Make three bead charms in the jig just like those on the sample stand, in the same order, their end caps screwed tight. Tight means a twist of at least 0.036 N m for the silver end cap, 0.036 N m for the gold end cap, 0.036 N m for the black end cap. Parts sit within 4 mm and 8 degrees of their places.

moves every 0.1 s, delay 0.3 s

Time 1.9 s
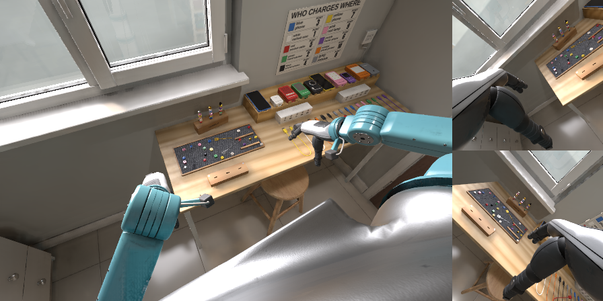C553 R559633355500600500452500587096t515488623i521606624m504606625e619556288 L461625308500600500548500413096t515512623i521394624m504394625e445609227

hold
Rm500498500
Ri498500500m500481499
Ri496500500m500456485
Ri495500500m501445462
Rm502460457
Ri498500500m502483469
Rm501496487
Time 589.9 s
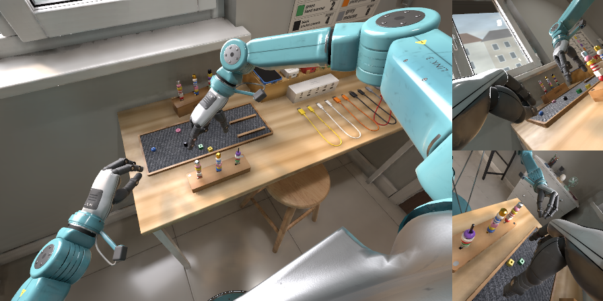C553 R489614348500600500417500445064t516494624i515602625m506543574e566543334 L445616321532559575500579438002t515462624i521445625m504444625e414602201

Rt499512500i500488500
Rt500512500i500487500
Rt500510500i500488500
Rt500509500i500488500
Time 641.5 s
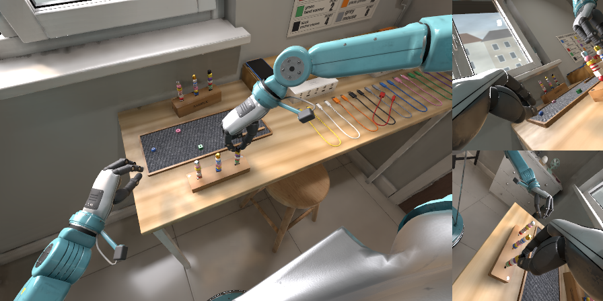C553 R506606334501600501403501476000t515537624i516559625m507545562e593535325 L442618321530559575501579438002t515462624i521445625m504444625e413603200

R500500500500520500500
R500500500500520500500
R500499499500520500500
R500499499500520500500
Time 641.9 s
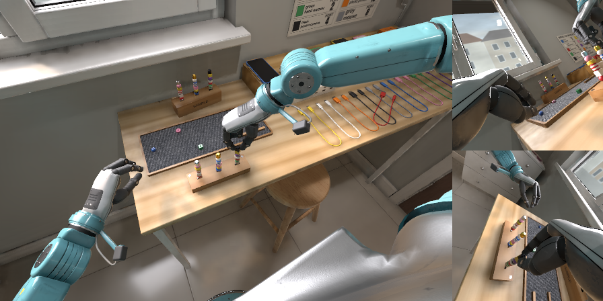C553 R506606334501600501400501504000t515537624i516559625m507545562e596533323 L442617320530559575501579438002t515462624i521445625m504444625e412603200

R500499500500520500500
R500500501500520500500
R500500500500520500500
R500500500500519500500
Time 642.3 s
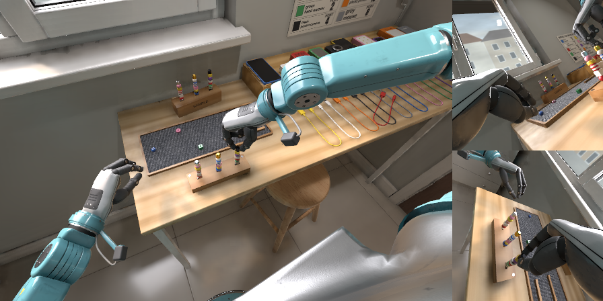C553 R506606334501600500404501529000t515537624i516559625m507545562e597535322 L442618320530559575501579438002t515462624i521445625m504444625e413603200

R500500500500519500500e492500506
R500500500500520500500
R500500500500520500500
R501500500500520500500
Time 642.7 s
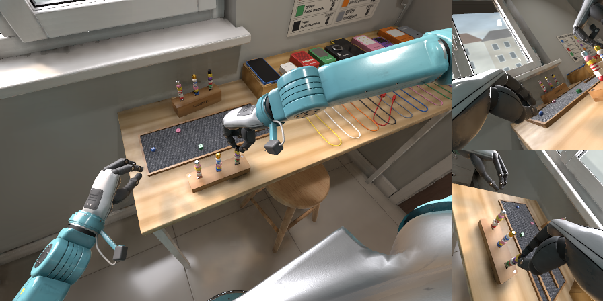C553 R506606334501600500418501557000t515537624i516559625m507545562e596537323 L442618320530559575501579438002t515462624i521445625m504444625e413603200

R501500500500520500500
R500500500500520500500
R499500500500519499500
R499500500500519499500
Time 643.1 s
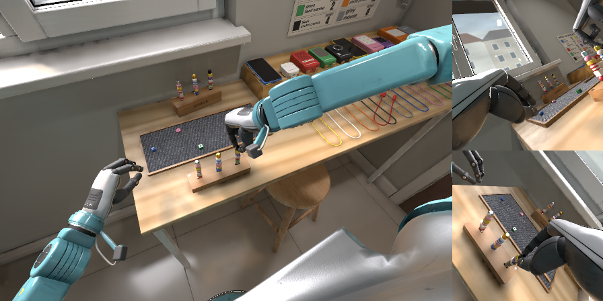C553 R509604333501600499439501579000t515537624i516559625m507545562e594535324 L446616321532559575500579438002t515462624i521445625m504444625e413602201

R500500500500519500500e479500509
R500500500500518500500
R500500500500512500500
hold
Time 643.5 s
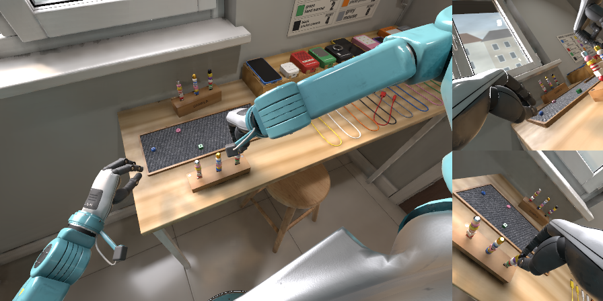C553 R509604333501600499463501593000t515537624i516559625m507545562e587537328 L445616321531559575500579438002t515462624i521445625m504444625e413602201

hold
hold
Rt501503499i500496499
Rt500499500i500499500
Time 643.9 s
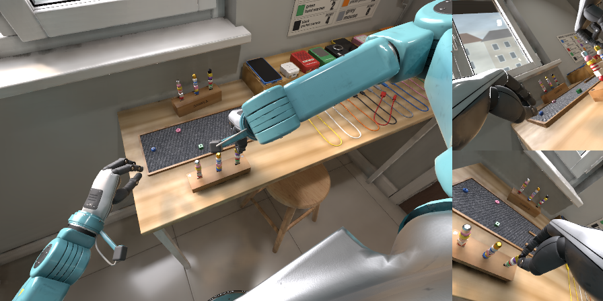C553 R509604333501600499480501598000t515537624i516559625m507545562e582537330 L446616320532559575500579438002t515462624i521445625m504444625e413601201

Ri500501500
Rt500499500i500502500
Rt500498500i500503500
Rt500497500i499503500
Rt500495500i499504500m500499504
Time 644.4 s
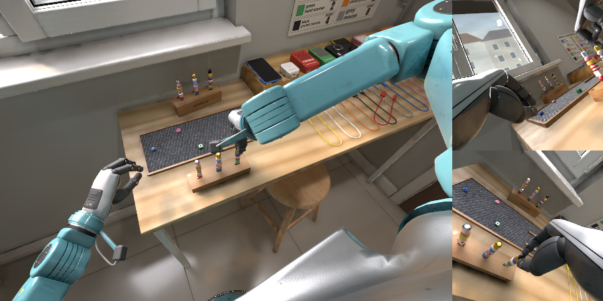C553 R509604333501600499480501598003t515535624i516559625m507545562e582537330 L445616320531559575500579438002t515462624i521445625m504444625e413601201

Rt501495500
Ri500503500m500499508
Rm500500505
R500500500500498500500m500500504
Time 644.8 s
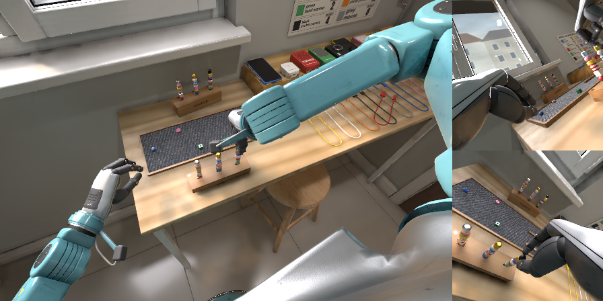C553 R509604333501600499480501598006t514533624i515562625m507545562e582537330 L445616320531559575500579438002t515462624i521445625m504444625e413601201

R499501500500493500500m500500502
R499501500500486500500m499500502
R500500500500478500500m499500502
R500500500500472500500m500500502
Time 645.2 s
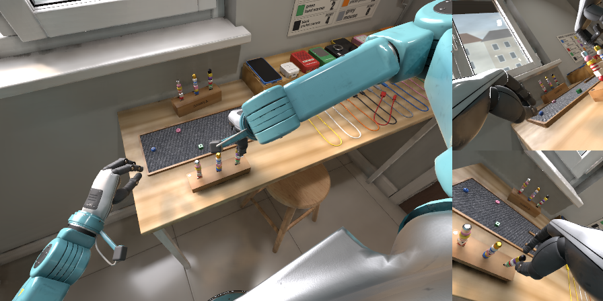C553 R509604333501600499480501598011t515529624i515566625m507544570e582537330 L445616320531559575500579438002t515462624i521445625m504444625e413601201

R500500499500468500500m500500502e528494485
R500500500499466501500
R500500501499465501500m500500501
R501501500499465500500
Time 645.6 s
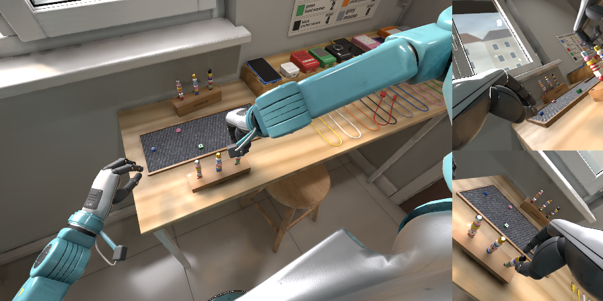C553 R509604333502600499452502588012t515528624i515566625m506544573e590536326 L446616320532559575500579438002t515462624i521445625m504444625e413601201

R500500501499465500500
R500500500499465501500
R500500500500465501500e498490501
R500500501500465501500
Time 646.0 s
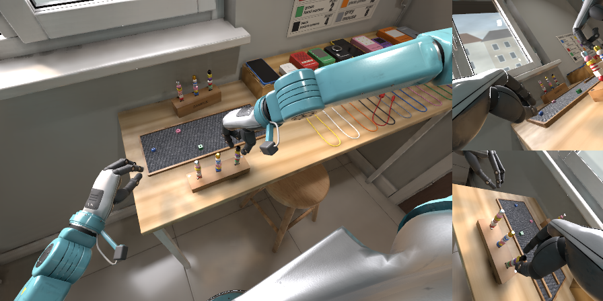C553 R505607334502600499415502553012t515528624i515566625m506544574e595537324 L442618321530559575501579438002t515462624i521445625m504444625e413603200

R500500500500465501500
R500500499499465500500
R499500499499464500500
R499500499499464501500
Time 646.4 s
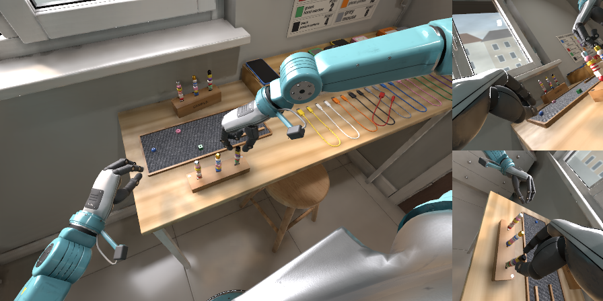C553 R505607334502600499400502506012t515528624i515566625m506543574e595534324 L442618321530559575501579438002t515462624i521445625m504444625e413603200

R500500500499464501500
R500500500500465501500e476503513
R500500500500465500500
R500500500500465500500
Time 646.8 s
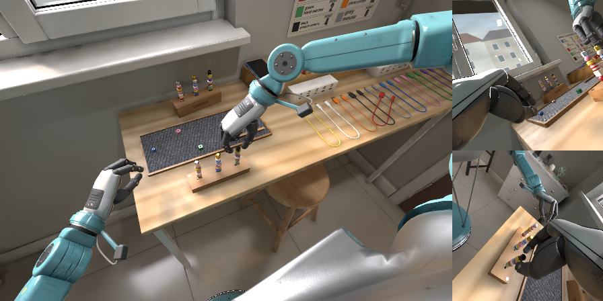C553 R505607334502600499410501457012t515528624i515566625m506543574e589536327 L442619321530559575501579438002t515462624i521445625m504444625e413603200

R500499500500465500500
R500500500500467500500e469500510
R499500500500469500500
R499500500500475500500
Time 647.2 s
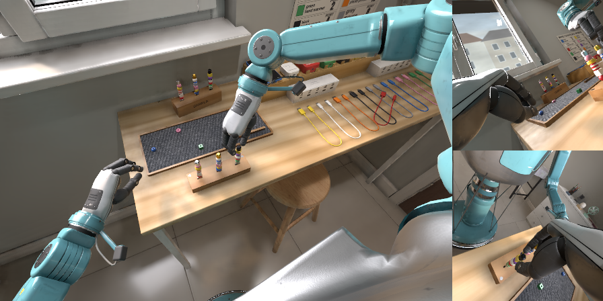C553 R509604333501600499441500420012t515528624i515566625m506544574e582535330 L445616321531559575500578438002t515462624i521445625m504444625e414602201

R500500499500482499500
R500500500500489499500
R500500500500495500500
hold
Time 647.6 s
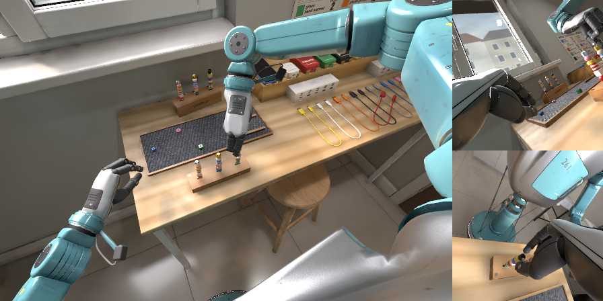C553 R509605333501600499480499402012t515528624i515566625m506544574e571535333 L445616321531559575500579438002t515462624i521445625m504444625e414602201

hold
hold
R501500501
Rt500502500i500497500
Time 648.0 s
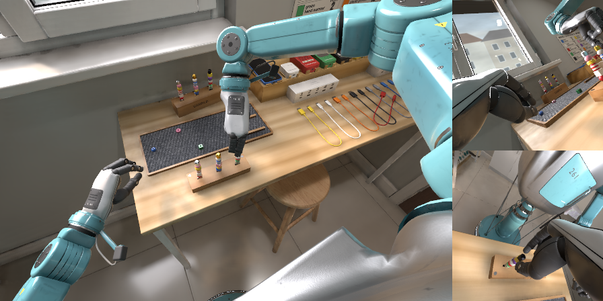C553 R509604333501600499490499400012t515528624i515566625m506544574e568536334 L445616321531559575500579438002t515462624i521445625m504444625e414602201

Rt500504500i500495500
Ri500495500
Rt500503500i501495500
Rt500503500i501495500
Rt500503500i501495500
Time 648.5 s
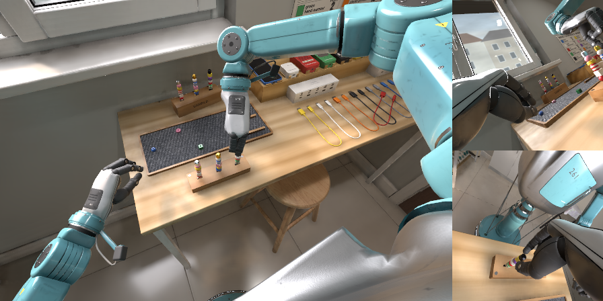C553 R509604333501600499490499400009t515530624i515564625m506544574e569536334 L445616321532559575500579438002t515462624i521445625m504444625e414602201

Rt500503500i500497500
Rt500501500i500498499
Rt500505499i500494498m500500498
Rt500507498i501492497m500500497
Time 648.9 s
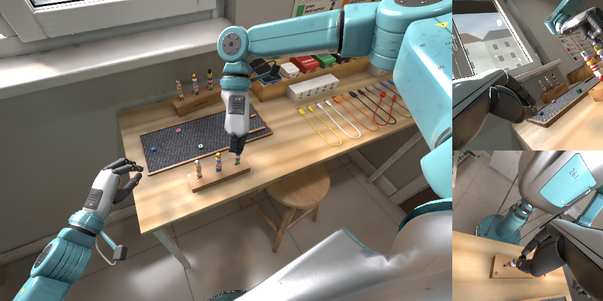C553 R509604333501600499490499400003t515533624i516558626m506544574e569536334 L445616321532559575500579438002t515462624i521445625m504444625e414602201

R500500500500501500500m500500497
R501499499500508500500t501509497i502492497m500500497
R501499499500515500500i501492498m500500497
R501500500500519500500m500500497e516497496
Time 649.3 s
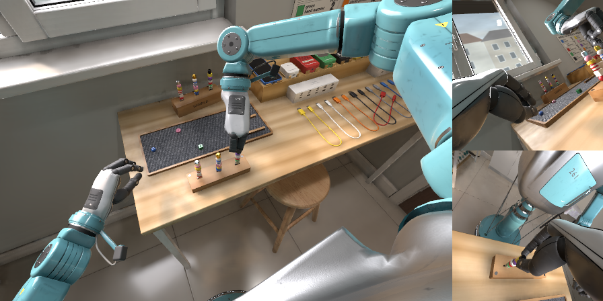C553 R509604333501600499490499400002t515534624i516557625m506544572e569536334 L445616321531559575500579438002t515462624i521445625m504444625e414602201

R500500500500520500500m500500497
R500499500500520500500
R500500500500519500500t501507498m500500497
R500500500500519500500
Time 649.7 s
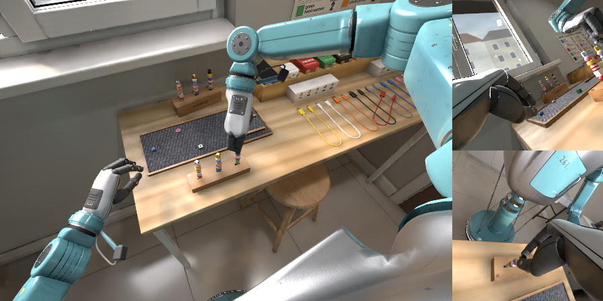C553 R506606334501600499471500404000t515535624i516557626m506544568e570537334 L442617320530559575501579438002t515462624i521445625m504444625e412603200

R500500500500520500500
R501500500500520501500t501505499i501495498m500501498e518496493
R501500500500519501500
R501500500500519500500m500500499
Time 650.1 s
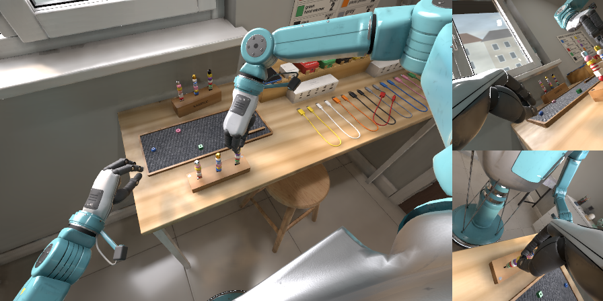C553 R506606334501600499448500414000t515535624i516556626m507544565e577537333 L442618320530559575501579438002t515462624i521445625m504444625e413603200

R501500500500520500500m500500501
R500499500500520500500
R500499500500519500500
R499500500500519500500
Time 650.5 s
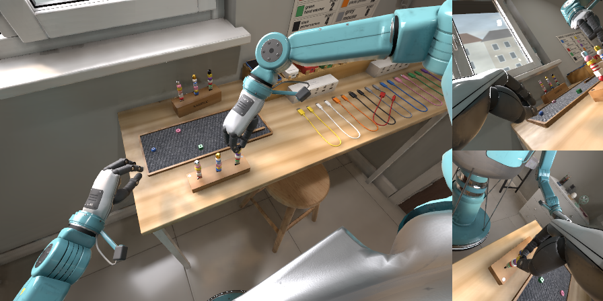C553 R506606334501600499424500435001t515534624i516556625m507545564e584536330 L442618320530559575501579438002t515462624i521445625m504444625e413603200

R500501500500520500500
R500500501500520500500e511495493
R500499500500519500500
R500499500500519500500
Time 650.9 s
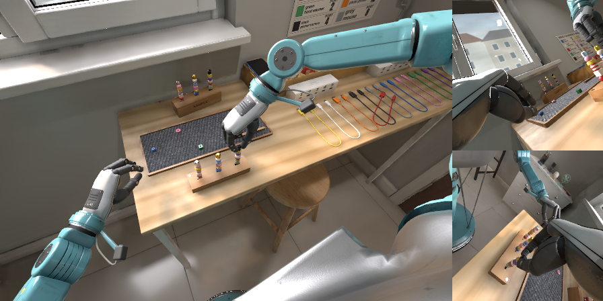C553 R506606334501600499409500459001t515535624i516556625m507545565e590535327 L442618320530559575501579438002t515462624i521445625m504444625e413603200

R500500500500520500500
R500500500500520501500
R500500500501520501500e508503495
R500500500500520500500 Le496501501
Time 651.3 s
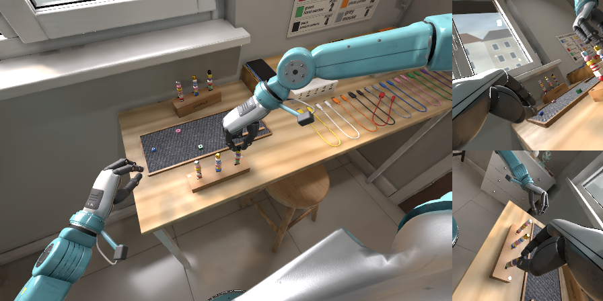C553 R506607334500600498402500482001t515534624i516556625m507545565e594534325 L442618321530559575501579438002t515462624i521445625m504444625e413603200

R500500500500520500500t502506498e505504496
R500498500500520500500t503507498i501494498
R501501500500520500500t502507498m500500499
R500501501500520500500i501493498
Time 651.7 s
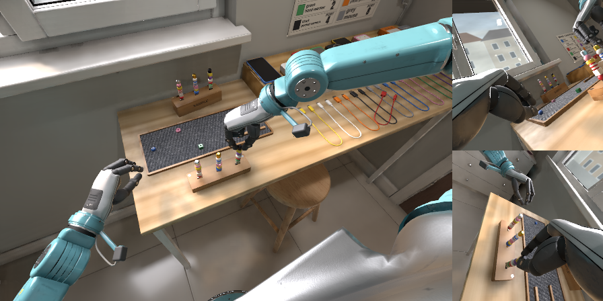C553 R509604333499600499401500516001t515534624i516556625m507545565e600531320 L445615320532559574500578438002t515462624i521445625m504444625e413601200

R500500500500520500500
R501500500500520500500m500500499
R500500500500520500500
R500501500500520500500
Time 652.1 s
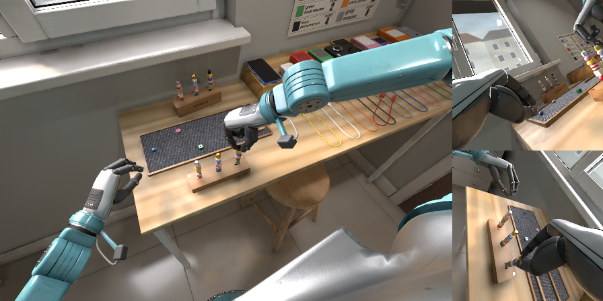C553 R506606334499600499409500542001t516535624i516556625m507545564e598536321 L442618320530559575501578438002t515462624i521445625m504444625e413603200

R500501500500519500500
R499500500500519500500
R499500500500520500500e485500510
R500500500500520500500
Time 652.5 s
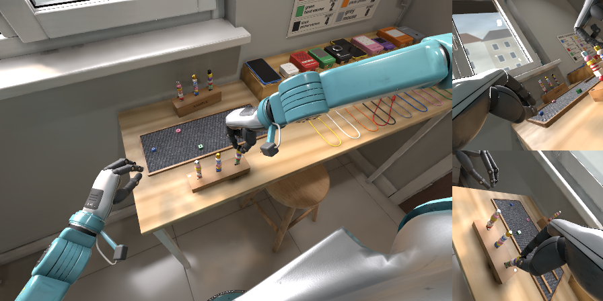C553 R506606334499600499425500566001t516535624i516556625m507545563e596538323 L442618321530559575501579438002t515462624i521445625m504444625e413603200

R500500500500520499500
R500500500500519499500
R500500500500519500500
R500500500500520500500
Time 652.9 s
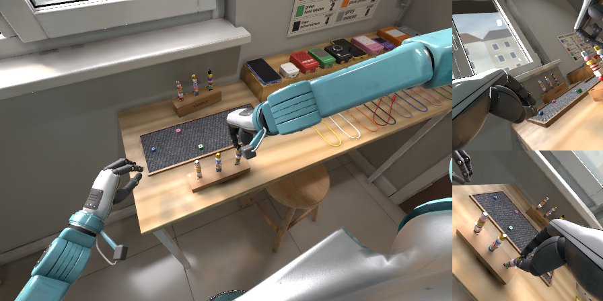C553 R506606334499600500446500584001t516535624i516556625m507545563e591538326 L442618320530559575501579438002t515462624i521445625m504444625e413603200

R500500499500519499500
R500499499501512499500
R500499500
R501500500500500500500
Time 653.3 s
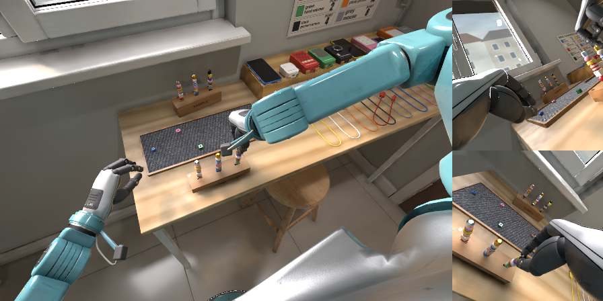C553 R506606334499600500472500596001t516535624i516556625m507545563e584540330 L442618320530559575501579438002t515462624i521445625m504444625e412603200

hold
hold
hold
Rt501504499i500497499
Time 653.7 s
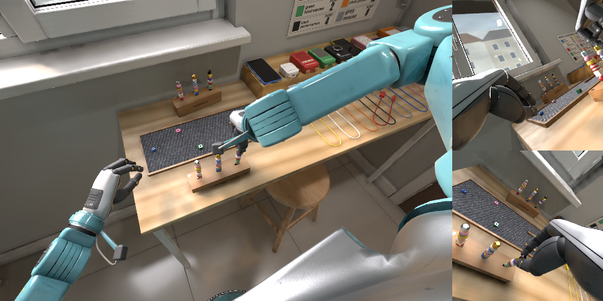C553 R506606334499600500479499598001t516535624i516556625m507545563e580541331 L442618320530559575501579438002t515462624i521445625m504444625e412603200

Rt499500500i500499500
Rt500499500i500501500
Rt500498500i500501500
Rt501498500i500502500
Rt501497500i500503500
Rt500495500i499507500m500498503
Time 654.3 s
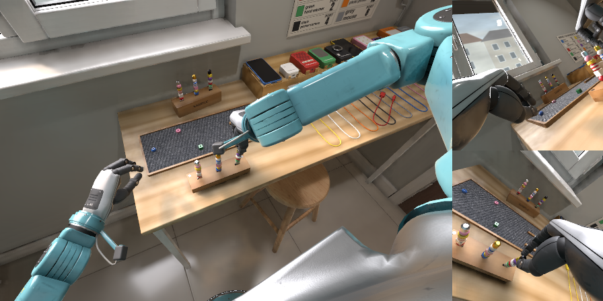C553 R506606334499600500478500598003t515533624i516558626m507545563e580541331 L442618320530559575501579438002t515462624i521445625m504444625e412603200

Rt500496500i499507500m500499503
Rm500499507
Rm500500506
hold
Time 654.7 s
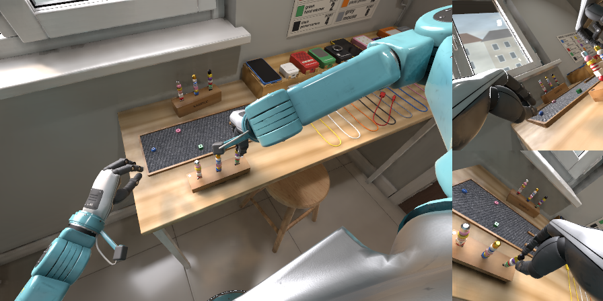C553 R506606334499600500478500598009t515529624i516563626m507544565e580541331 L442618320530559575501579438002t515462624i521445625m504444625e412603200

Rm500501503
R499500500500498500500m500500502
R497501500500493500500m499500502
R497501499500486500500
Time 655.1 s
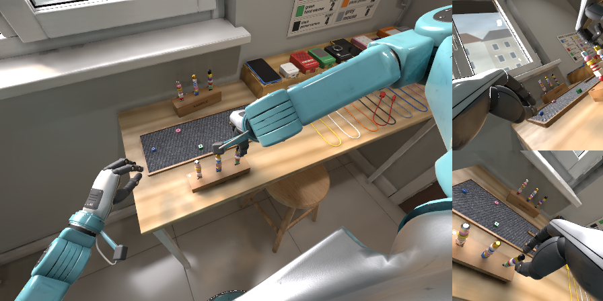C553 R506606334499600500478500598012t515528624i515566626m507543571e580541331 L442618320530559575501579438002t515462624i521445625m504444625e412603200

R498500499500478500500m500500501
R499500499500472500500m500500501
R500500500500468500500
R500500501500466500500e526493485
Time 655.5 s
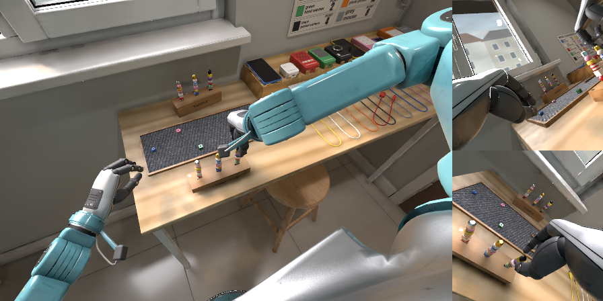C553 R505606334499600500465500594012t515528624i515566626m506543573e582541330 L442618320530559575501579438002t515462624i521445625m504444625e413603200

R501500500500465501500
R501500500500465501500
R501501500500465500500
R500501501500465500500
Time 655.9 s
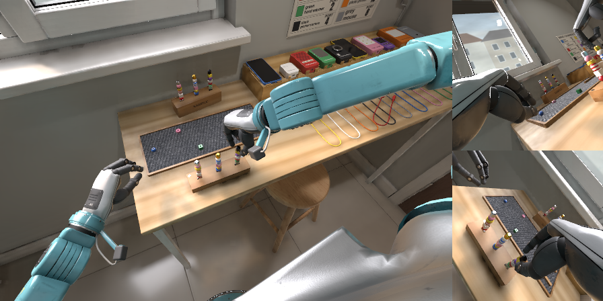C553 R505607334500600500427500568012t515528624i515566626m506543574e593539325 L442618320530559575501579438002t515462624i521445625m504444625e412603200

R500500501500466500500e497489502
R500500501500466500500
R500500501501466500500
R499500500500465500500
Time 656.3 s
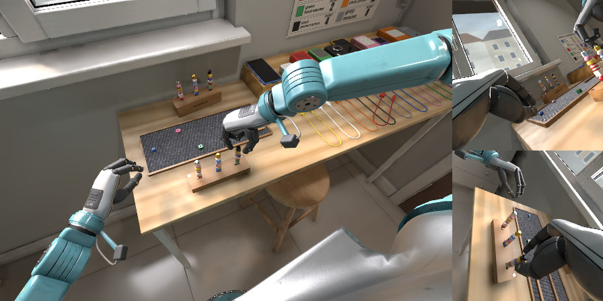C553 R505607334500600500403500525012t515528624i515566626m506543574e598536322 L442618320530559575501579438002t515462624i521445625m504444625e413603200

R499500499500465500500
R499499498500464500500
R500499498500464500500
R500500499500464500500e476503513
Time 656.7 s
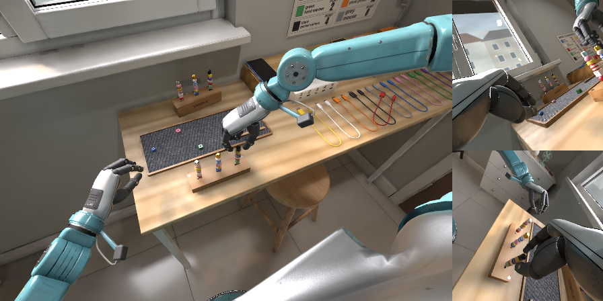C553 R506607334500600500402500483012t515528624i515566626m506543574e594534324 L442618320530559575501579438002t515462624i521445625m504444625e412603200

R500501500500465500500
R500500501500465500500
R500500500500465500500e470501511
R500500500500466500500
